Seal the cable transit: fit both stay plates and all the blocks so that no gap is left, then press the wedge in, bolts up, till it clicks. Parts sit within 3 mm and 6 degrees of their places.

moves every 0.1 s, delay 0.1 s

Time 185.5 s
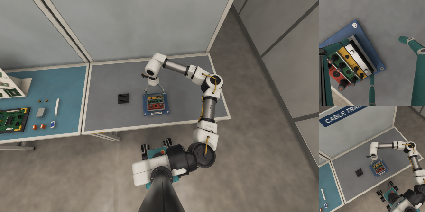C568 R488719372500600501581500558145t500425701i575543700m435538701e573648343

Rt500503500m502498500
Rt500501500m501499500
Rt500499500m499500500
Rt500498500i501501500m499501500
Rt500498500i502501500m498501500
Rt500498500i503502500m498501500
Rt500492500i505503500m493504500
Rt500489499i505503500m490506499
Rt500490499i502501500m490505499
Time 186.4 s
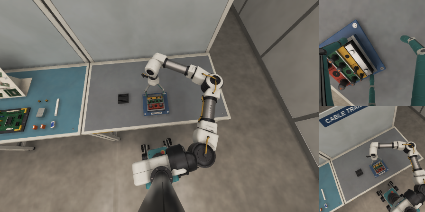C568 R488718372500600501581500558162t500415701i581547699m428542701e573648343

Rt500494499i499499500m494503499
R500498498i497499500
R500495498m498501499
R500490499t500499500
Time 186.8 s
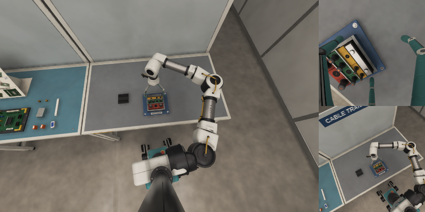C568 R488718372500600500581500558169t500409700i579546699m422545700e573647343

R499484499
R499479499
R499473498
R499467498
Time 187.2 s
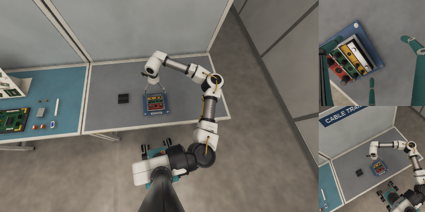C568 R488712372500600500581500558170t500409700i579546699m421546700e573645343

R499460499
R499457499
R499459499
R499465498
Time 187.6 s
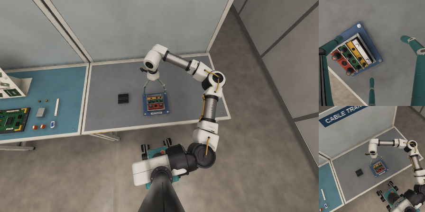C568 R488699372499600501581500558170t500409700i579546699m421546700e572639343

R499477498
R499488498500500499500
hold
R499498499
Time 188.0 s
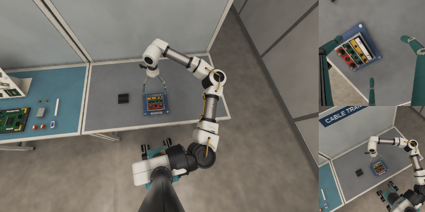C568 R488693372500600500581500558170t500409700i579546699m421546700e571636342

hold
hold
hold
hold
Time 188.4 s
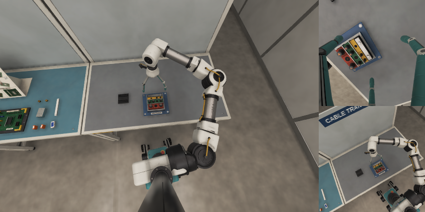C568 R488693372500600500581500558170t500409700i579546699m421546700e571636342

hold
hold
hold
hold
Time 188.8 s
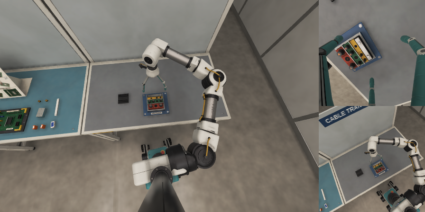C568 R488693372500600500581500558170t500409700i579546699m421546700e571636342

done
